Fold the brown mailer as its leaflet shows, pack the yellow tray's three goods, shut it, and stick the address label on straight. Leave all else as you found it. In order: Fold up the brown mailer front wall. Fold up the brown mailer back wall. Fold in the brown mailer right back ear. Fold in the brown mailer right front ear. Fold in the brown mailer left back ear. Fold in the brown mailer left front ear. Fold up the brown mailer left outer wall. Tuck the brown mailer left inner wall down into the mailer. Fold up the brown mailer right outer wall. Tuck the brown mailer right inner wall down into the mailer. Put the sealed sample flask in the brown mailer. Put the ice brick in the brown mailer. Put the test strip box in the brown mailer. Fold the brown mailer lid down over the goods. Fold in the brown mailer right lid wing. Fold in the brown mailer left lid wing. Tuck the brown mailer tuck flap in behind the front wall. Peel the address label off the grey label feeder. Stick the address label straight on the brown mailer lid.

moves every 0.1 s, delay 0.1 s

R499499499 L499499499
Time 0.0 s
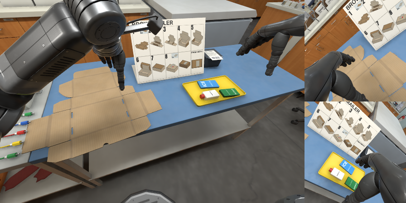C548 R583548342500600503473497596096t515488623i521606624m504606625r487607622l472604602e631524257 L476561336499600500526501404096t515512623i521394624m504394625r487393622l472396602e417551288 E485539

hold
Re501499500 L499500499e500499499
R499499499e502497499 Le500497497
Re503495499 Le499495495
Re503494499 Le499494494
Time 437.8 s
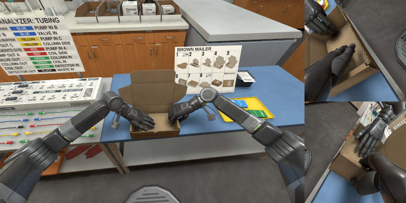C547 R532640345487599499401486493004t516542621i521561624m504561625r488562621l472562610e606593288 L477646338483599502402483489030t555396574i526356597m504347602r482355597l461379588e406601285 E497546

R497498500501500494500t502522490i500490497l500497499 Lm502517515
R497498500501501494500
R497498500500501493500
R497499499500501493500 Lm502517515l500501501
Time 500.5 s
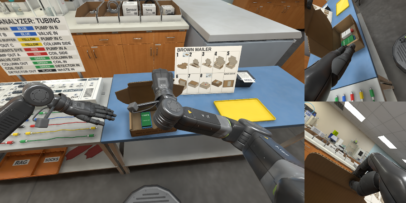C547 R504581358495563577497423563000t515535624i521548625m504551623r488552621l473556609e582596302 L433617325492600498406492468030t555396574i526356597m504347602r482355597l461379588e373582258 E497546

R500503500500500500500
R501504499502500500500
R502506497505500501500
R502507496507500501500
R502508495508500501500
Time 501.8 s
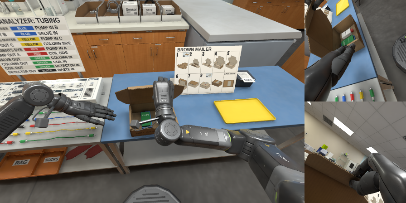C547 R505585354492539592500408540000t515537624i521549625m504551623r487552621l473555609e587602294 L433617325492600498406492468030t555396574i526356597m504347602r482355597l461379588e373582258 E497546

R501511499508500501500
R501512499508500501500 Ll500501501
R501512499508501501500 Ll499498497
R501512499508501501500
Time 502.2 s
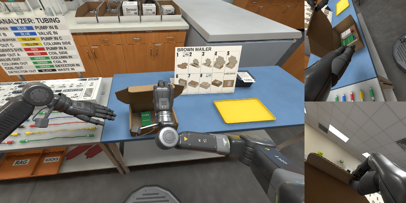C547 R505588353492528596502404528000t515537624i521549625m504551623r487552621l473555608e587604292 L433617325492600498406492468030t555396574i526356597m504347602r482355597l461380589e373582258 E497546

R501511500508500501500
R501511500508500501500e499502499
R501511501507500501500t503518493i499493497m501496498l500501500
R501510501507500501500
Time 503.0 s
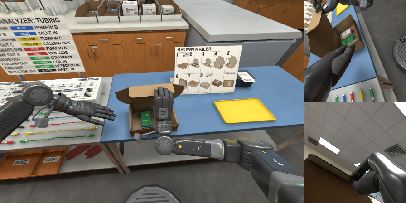C547 R505592352491507599505400508000t515537624i521549625m504551623r488551620l473556608e586606290 L433617324492600498406492468030t555396574i526356597m504347602r482355597l460379588e373582258 E497546

hold
Lt502501501i500501502
Lt517515510i499508509m500505506r501502502
Lt522543528i497522520m500517514r502509509l501499499
Lt504572543i495531523m500531519r503517515l505506506
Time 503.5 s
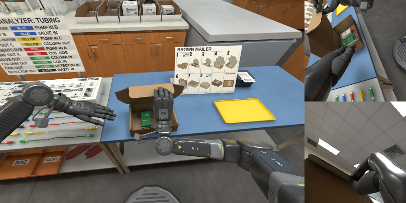C547 R505592352491507599505400507000t515537624i521549625m504551623r488551620l473556608e586606290 L433617325492600498406492468033t565403579i526361602m504349605r482356599l460379588e373582258 E497546

Lt463589542i496524516m500538517r504524517l509513512
Lt441577524m500524509r504527515l509514512
Li499509504m500514504l506508506
Lt479521498m500507501r501512505l503504503
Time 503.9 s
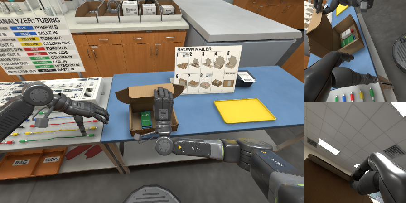C547 R505592352491507599505400507000t515537624i521549625m504551623r488551620l473556608e586606290 L433617324492600498406492468095t531499626i521389622m504388625r487385619l470393600e373582258 E497546

Lt491508498
Rt501510497i500496499m500498499r500499500 L501498501500499500500i500502501m500504500r500504501l501502501
R501501502t500501500i500499500m500499500r500499500 L501496501500497498500r500502500
R501500502t500499500i500501500m500501500r500501500l500501500 L501493503500494496500t498499501i500502501m499503500r500503500l501501501
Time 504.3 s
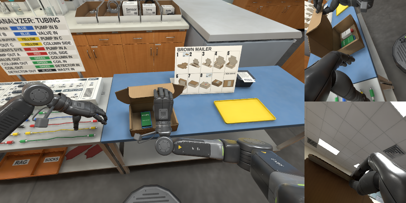C547 R505592352491507599505400507000t515536624i521550625m504551623r487552621l473556608e586606290 L433617325492600498406492467096t516511623i521394624m505394626r488394622l472396603e373582258 E497546

R501498501t500499500i500501500m500502500r500502500l500502500 L501491504500490495500
R501497500t500501500i499500500m500500499r500500499l500501500 L502489506500488494500t500497501i500499500m500499500r500503500l500502501
R502496500t500500499i500501500m500500499r500501500l500501500 L502489506500487493500t500492502i500501500m501500500
R502496499t500496499i500507501m500504500r500504500l500504500 L503489506500487492500t500499500m500501499r500501500l500499500
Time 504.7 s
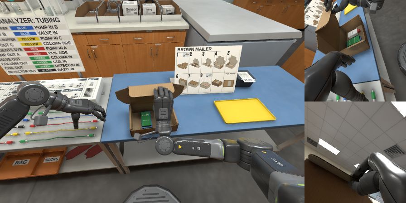C547 R505591352491507599505400508002t515535625i520551626m504553623r487553620l473557608e587606290 L434613326500600497411499455096t515510624i521396625m504395626r488397622l472398603e372581255 E497546

R502496498t500490500i500517499m500510501r500512501l499510501 L503489507500487493500t500496501i500504501m500502500r500502500l500501501
R504495495t500485500i500525497m500515501r500516501l500512501 L503489507500487493500t500489502i500508502m500504500r500503500l500503502
R507494491t500483501i500526496m500520501r500520500l500514501 L504489508500488493500t500499500i500503500m500504500l500501501
R514493486499500500500t500501500i500502499m500506501r500502500l500501500 L505489507500488493500t500495501i500503501m500502500r500503500l500503502
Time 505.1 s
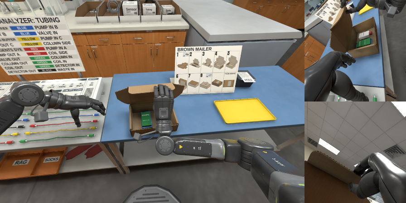C547 R506590351491508599505400508029t515524624i520569625m504566624r487567622l472568610e588606289 L435609329511599498420507440086t515501626i521402626m504398625r488400622l472400605e371581253 E497546

R523493482496499501500t501500500i500497501m500506501r500502500l500503500 L505489508500487493500t500506498i500498499m500501500r500501500l500501501
R531493483493498502500t500496500i500499501m500506500r500504500l500508499e533488487 L505490508500487493500t500501500i500500499m500501500r500503500l500503502
R536495488491496503500t500486500i501511501m500511500r500512500l501512500e539482485 L506490508500487493500t500493501i500505500m500504500
R536497495489495504500t500494500i500504501m500502500r500504500l500506500e540478485 L506491508500488493500t500501500i500500499m500502500r500501500
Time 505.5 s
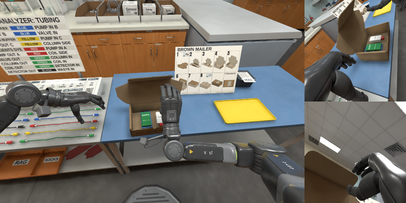C547 R514588345489514598506401515041t515519625i521573625m504577625r487575622l472576609e600602285 L437606333520598500433514427087t515504625i521402625m504401625r488402622l472402606e371581252 E497546

R534498500487495504500t500494500i500505500m500503500r500505500l500505500e538476485 L506491509500488493500t500500499i500503500m500505500r500502500l500501501
R530497503485494505500t500496500i500503500m500502500r500503500l500505500e535472486 L505492509500487493500t500502498i500503500m500505500r500504500
R529496505484494505500t500491500i500509500m500509500r500509500l500507500e534468486 L506492509500487493500l500503501
R528496507484494505500t500497500i500503500m500503500r500503500l500503500 L506492509500487493500t500497499i500504500m500504500r500504500l500503501
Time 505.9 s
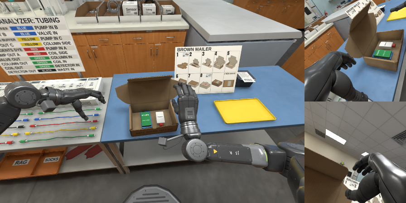C547 R525588344481529594509405531054t515511625i521580626m504581625r487581622l473584610e611594280 L439602337528596504446519418081t515502625i521406625m504405625r488405622l472404607e371581252 E497546

R527497508484494504500t500497500i500504500m500504500r500504500l500503500 L507492509500488493500t500496500i500502500m500501500
R525498509484493504500t500501500i500501500m500501500r500501500l500501500 L507492510500488493500t500488501i500506500m500504500r500503500l500499500
R522498509483493505500m500501500 L507493511500487493500t500497500i500501500m500501500
R518498511484494505500t500502500i500499500m500499500r500499500l500499500 L507493511500487493500t500492500i500504500m500503500r500502500l500499500
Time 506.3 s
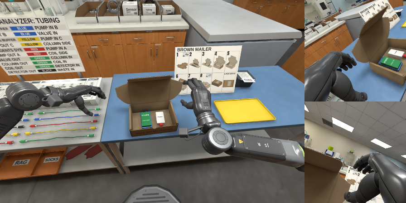C547 R535588347471547583511415552065t515507625i521586626m504586625r487586622l473589609e623581274 L441599341536593509463523410072t515496624i521410625m504409625r488409622l473410609e372583252 E497546

R515498512484494505500t500507500i500497500m500498500 L508494511500487493500t500502500i501500500
R513499515484493504500t500501500i500501500m500499500l500499500 L509494512500488493500t500499500i500501500m500501500r500502500l500502501
R512500517483493505500t500506500i500498500m500498500 L509494513500488493500t500502500m500502500
R511501519483494505500t500499500i500499500m500499500r500499500l500499500 L510494513500487493500t500500499m500501500r500503500l500502500
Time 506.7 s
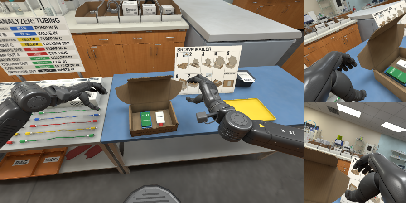C547 R541588352460564566510431572059t515511625i521585626m504585625r487585622l473588609e630568269 L445597346544588517483526405066t515493625i521412625m504411625r488411622l473410609e375588256 E497546

R509501520483494505500i500499500 L510495513500487493500t500494500i500503500m500502500l500501500
R508501522484493504500i500499500m500499500r500499500 L511495514500487493500t500499500i500500499m499500500r500503500l500502500
R506502523484493505500l500499500 L511496515500487494500t500493500i500504500m500503500
R503504524484494505500 L512496515500487493500t499500500i500502500m500502500l500502500
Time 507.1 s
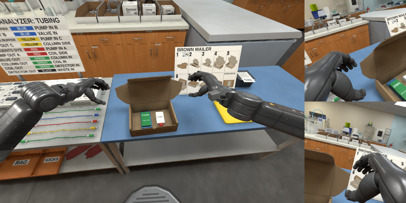C547 R544589359452573549507448585058t515511625i521583626m504584625r487584622l473587609e630563269 L448595351548584524500527404061t515490624i521414625m504413625r488414622l473412609e379592259 E497546

R498506525484494505500e491486523 L513497515500488493500t500498500m500501500r499501500
R493506524485494504500 L512497515500489494500t500502500i500501500m500503500r499502500l500501500
R489505519489495503500 L510497512500491495500t500501500i500501500
R489505511493497502500 L507497507500493497500m500502500r500501500
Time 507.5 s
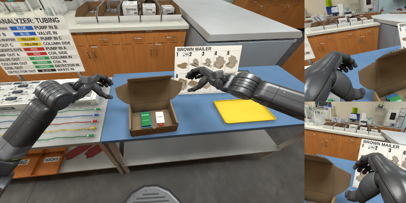C547 R543592368443578526501469595058t515510625i521583626m504583625r487584622l473586609e626557279 L453593359551580532520525405057t515489624i521416625m504416625r487416622l473414609e388600266 E497546

R494503504 L503498502
R498500500
hold
hold
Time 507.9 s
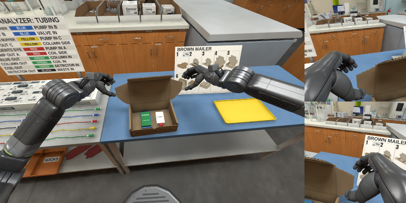C547 R541593370441578522500473596058t515510625i521583626m504583625r487584622l473586609e625557281 L455593360551579535525525406057t515489624i521417625m504417625r487416622l473414609e390601267 E497546

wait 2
R499499499
R499499499499500500500 L500499498
hold
R499499499
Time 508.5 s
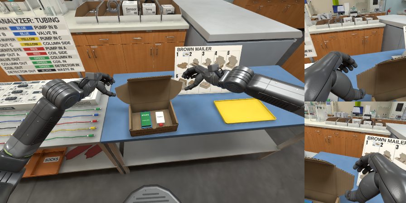C547 R540593370441578521500474597058t515510625i521583626m504583625r487584622l473586609e625557282 L455593360551579535525525406057t515489624i521417625m504417625r487416622l473414609e390601267 E497546

hold
hold
R498500505497500500500t500501500m500499500r500499500l500499500 L500501505497500499500t500499500r500501500l500501500
R495502512494500499500t500504500i500498500r500498500 L501502512494500499500
R493504516492500499500t500501500i500499500 L502504516492500498500t500495500i500503500m500502500l500501500
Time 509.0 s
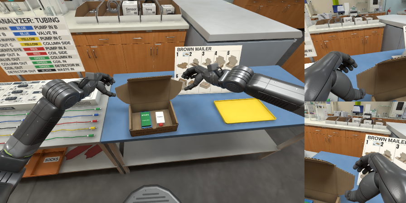C547 R540593371441578520500475597058t515510625i521583626m504583625r487584622l473585609e624557283 L455593360551579534525524406057t515489624i521417625m504417625r487417622l473415609e390600268 E497546

R493506514492500499500t500504500i500498500m500498500r500498500l499498500 L502506515491500499500t500498500i500502500r500502500l500502500
R493507510492500499500t500501500l499499500 L503508511492500499500t500497500i500502500
R492508506493500499500t500505500i500497500r500496500l500496500 L505508507493500499500t500492500i500505500m500503500r500504500l500504500
R490510503495499499500t500501500m500498500r500498500l500499500 L509511504495500499500t500501500i500501500m500501500
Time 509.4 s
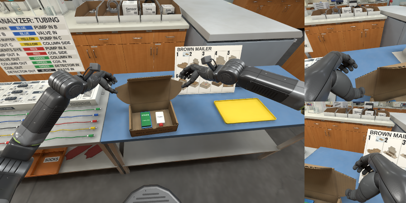C547 R537596376442581510500487599052t515514625i521581626m504581626r487582622l472583609e618556290 L456596366553582524525511404051t515486624i521419625m504419625r487419622l473417609e395599275 E497546

R490513501t500504499i500497499r500497500l500498500 L509512503t500494500i500504500m500503500
R493509500t501511498i500494499m500495499 L507509501499501500500t500502500i500501500
Rt500502500i500499500m500499500 Li500501500
R499499499500500500500t500497500m500499500
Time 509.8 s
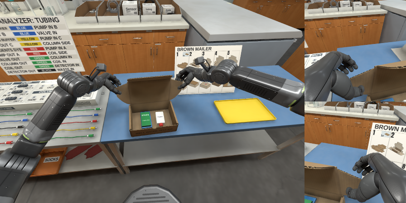C547 R534600377443582507498491600044t515519624i521577625m504579625r487579622l472581609e616558293 L459600367553582520525507403044t515481624i521423625m504421625r487421622l473420609e397600276 E497546

Rt499499501i500498500m500498500r500497500l500498500 Lt500498500i500503500m500503500r500503500l500502500
Rt500503500i500495500m500492500r500491500l500493500 Lt500494500i500508500m500508500r500509500l500508500
Rm500490500r500495500l500489500 Lt500499500i500501500m500501500r500506500l500506500
Rt500504500i500495500m500495500r500494500l500496500 Lt500493499i500503500m500502500r500506500l500506500
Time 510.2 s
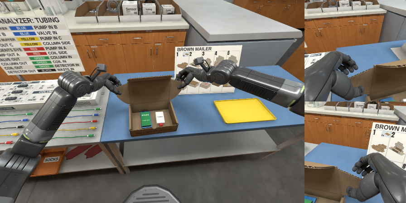C547 R534601377443582507498491600040t515520624i521574625m504575625r487575622l472578610e616558293 L459600367554582520525507403041t515481625i521426625m504425625r487425622l473423609e397600277 E497546

Rt500503500i500495500m500496500r500496500l500496500 Lt500499500i500502500m500503500l500501500
Rt500503500 Lt500496500i500505500m500505500r500504500l500504500
Rt500501500i500499500m500499500 Lt500497500i500505500m500505500r500502500
Rt500508498i500496499m500497499 Li500502500m500501500l500502500
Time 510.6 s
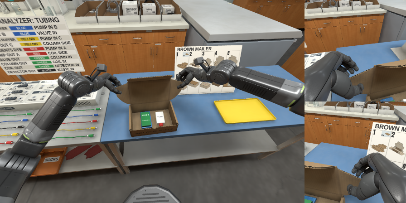C547 R534601377443582507498491600029t515524624i521568625m504568625r487568622l472571610e616558293 L459600367554582520525507403033t515478624i521429625m504429625r487431622l472428609e397600276 E497546

Rt499500500i500499500m500499500 Lt501489498i500505499m500503499
Rt500505499i500497499m500498499 Lt500499500i500501500m500501500
Rt500498501i500500501m500499500r500497500l500497500 Lt500495499i500504499m500503499r500506500l500506500
Rt500502501i500497501m500496501r500494500l500495500 Lt499502501i500500501m500501500r500503500l500502500
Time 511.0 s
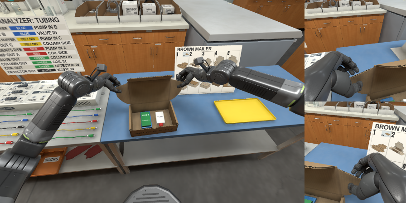C547 R534601377443582507498491600024t515527624i521566625m504566625r487568622l472570610e616558293 L459600367554582520525507403021t516470623i521434625m504432625r487432622l472430609e397600276 E497546

Rt500502501i500497501m500497501l500495500 Lt499498500i500504500m500504500r500506500l500505500
Rt500504500i500494500m500496500r500494500l500494500 Lt500499501m500504501r500506500l500506500
Rt500505500i500493500m500494500r500494500l500494500 Lt500497501i500505500
Rt500505500i500493500r500494500l500494500 Lt500497500i500504500m500505500r500506500l500506500
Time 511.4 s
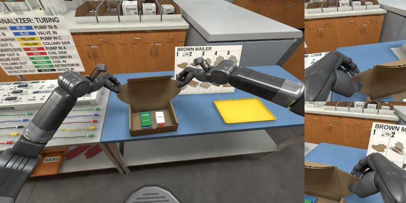C547 R534601377443582507498491600018t515530624i521562626m504562626r487562622l472565610e616558293 L459600367554582520525507403018t515470624i521437625m504436625r487438622l472436609e397600276 E497546

Rt500504500i500493500m500495500r500494500l500494500 Lt500495500i500504500m500506500r500506500l500506500
Rt500505500i500493500m500494500r500494500l500494500 Lt500495500i500505500m500506500r500506500l500506500
Rt500505500i500494499m500494500r500495500l500494500 Lt500496500i500505500m500505500r500505499l501506500
Rt500505500m500495500 Lt500495500i500505500m500506500
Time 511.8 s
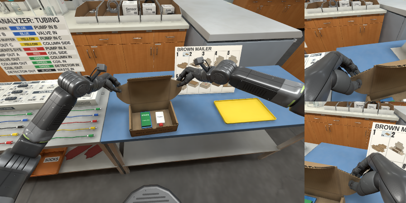C547 R534601377443582507498491600003t515536625i521553626m504555626r487553622l472556610e616558293 L459600367554582520525507403007t515465625i521443625m504443626r487447622l472445609e397600277 E497546

Rt500503499i500496499m500499499r500496499l500496499 Lt500499500i500505500m500506500r500502500
Rt501511496i500493497m500498498r501497499l500495499 Lt500495498i500502499m500501499r500502500l500501500
Rt502518492i499489495m500497497r501496498 Lt501489496i500504498m500501498r501502499
Rt502521491i499488495m500496497l500498500 Lt502483493i500506496m500502497r501503499
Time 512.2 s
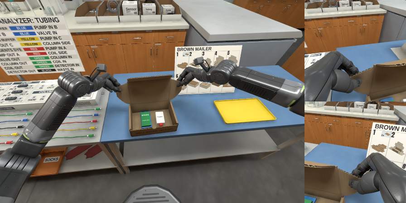C547 R534601377443582507498491600000t515537624i521551626m504552625r487551622l472550609e616558293 L459600367554582520525507403001t515463624i521448625m504447625r487449622l473448610e397600277 E497546

Rt502520492m500496498 Lt502483494i499507497
Li499508496m500504498l500501500
Ri498487495 Lt501483494i499509497r500504498
Li500510496
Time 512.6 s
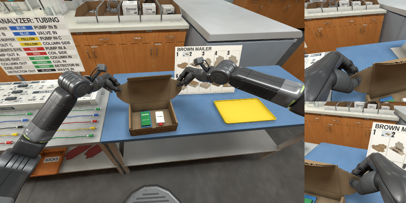C547 R534601377443582507498491600000t516538624i522551626m504551624r487551622l472549609e616558293 L459600367554582520524507403000t516461624i520447624m504447624r488449622l472448610e397600276 E497546

Lr501504498
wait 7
L500498499
hold
hold
R500499498500502500500 L500498498500497500500
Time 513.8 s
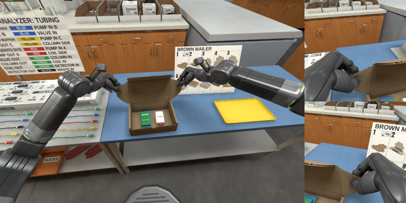C547 R534601377443582507498491600000t515538624i520551626m504551624r487551622l472549609e616558293 L459600367554582520525507403000t516461624i522448625m504447624r488449622l472449610e397600277 E497546

R500499496500506499500 L500498496500493500500
R500499493500511499500 L501498493500489501500
R500498491500514499500 L501498492500487501500
R500498491501515499500 L502498491501485501500
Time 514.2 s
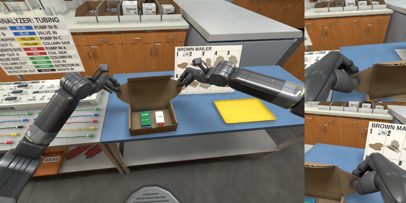C547 R534601375444582512508491599000t515538624i520551626m504551624r487551622l472549609e617558292 L459600366551582525534508406000t515461624i522448625m504447624r488449622l472449610e398601276 E497546

R500498492501515499500e499502500 L502498492501485501500
R499498492501515499500 L503499492501485501500
R498498492501515499500 L503499492500485501500
R497499491500514499500 L503500492500486501500i499508497r501506497
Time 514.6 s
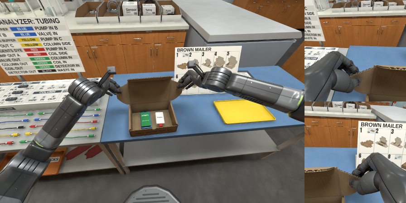C547 R534601373450583525530489595000t515538624i520550626m504552625r487552622l472549609e616561292 L460601364542583537554509416000t515461624i522448624m504447625r487447622l472449610e403605277 E497546

R497498491500514500500 L503498492500486500500e513504509
R497498492499514500500 L504498493499486499500e514503510
R496499492499513501500 L504498493499486499500
R496498492498513501500 L505498493499487499500
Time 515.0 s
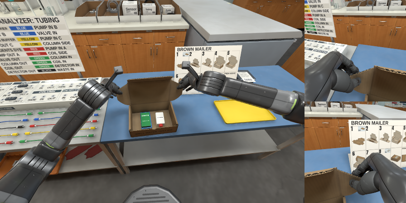C547 R534600370455583534547490588000t515538624i520550626m504552625r487553622l472549609e614562295 L461600361535583543569509428000t515461624i522448625m504447625r487447622l472449610e409606280 E497546

R496499492498513501500 L505499493498487498500
R496499492497513502500e489499510 L506499494497488497500
R495499493497512502500 L506499495497488497500
R495499493497511503500 L505499495498489497500
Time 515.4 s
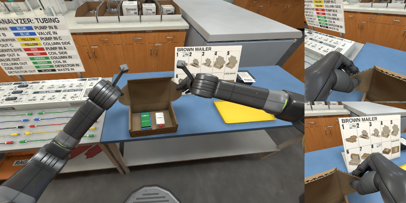C547 R533601368460583538562494578000t515538624i520550626m504552625r487552622l472549609e610563298 L462600359530583547580505440000t515461624i522448625m504447624r488448622l472449610e416608283 E497546

R495500493497510503500 L505500494498490496500
R495500493497510504500 L505500494498490495500
R495500493497510504500 L505499494499490495500
R494500493497510505500 L506499495500490495500e537517496
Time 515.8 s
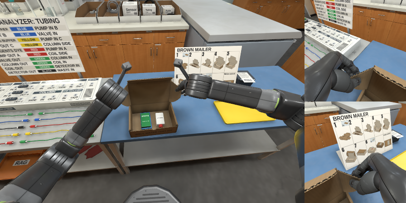C547 R532601366462583541571498570000t515538624i520550626m504552625r487552622l472549609e607564300 L464601358528583549587499451000t515461624i522448625m504447624r488448621l472449610e420609285 E497546

R494500493497509505500 L505500495499490495500e554526487
R495501493497509506500 L505501494499490494500e555524485
R495501493497509507500 L505500495499490493500e545514487
R494501493498510507500 L505501496500491493500e538509489
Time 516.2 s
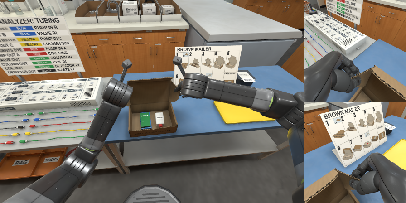C547 R530600364461581543580508559000t515538624i520550626m504552624r487552622l472549609e603566303 L465600356527581552593491465000t515461624i522448625m504448624r488449621l472449610e440617280 E497546

R494501494498510507500 L505501497500491492500t502483493r500503498e533506491
R494501494498509507500 L505502496500490492500e528504492
R494502494499510508500 L506501496501490493500e525503493
R493502494500510508500i500489495m500498499 L507501497502490493500e523502493
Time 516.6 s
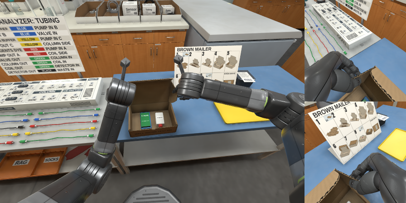C547 R528601362459578547586517548000t515537624i520550626m504551624r487551621l472549609e601568304 L467601355528578556596482477000t515461624i522448625m504448624r487449620l472449610e452619277 E497546

R493502495500511507500 L507501497502490493500e520501493
R493502495500510507500 L506501497502489492500e517501494
R493502496500510508500 L505502497503490493500r501501499e513501494
R493502495501509509500 L505502497503491493500e508502495
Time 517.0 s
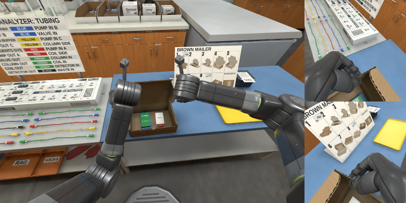C547 R526601360459574553590525535000t516537624i523550625m504551624r488550621l472549609e598571305 L470601354527573562596473490000t515462624i522448625m504448624r487449620l472449610e459619275 E497546

R493501496502508508500 L505501498503493493500e504501496
L504501499502496495500e502501498
Lr500501500e501501499
L501500500501500499500
